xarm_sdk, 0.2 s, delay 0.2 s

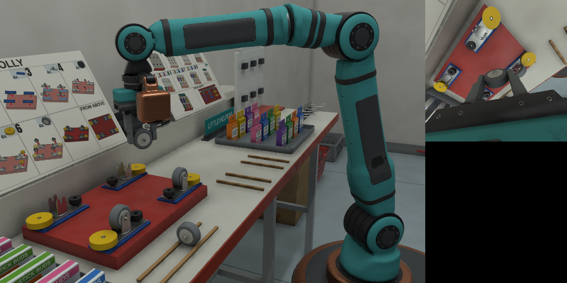R 590 442 175, -1 0 -100, -58 -81 1, 48. Base. Camera 38 1196 447, 41 -86 -30, -90 -43 -2
arm.set_servo_cartesian([590.4, 442.3, 175.3, 179.6, 0.4, -35.7])
arm.set_gripper_position(374)
base.move(0.0, 0.0, 0.0)

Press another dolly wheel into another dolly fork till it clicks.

arm.set_servo_cartesian([660.1, 416.2, 165.5, 179.9, 0.1, -17.0])
arm.set_gripper_position(282)
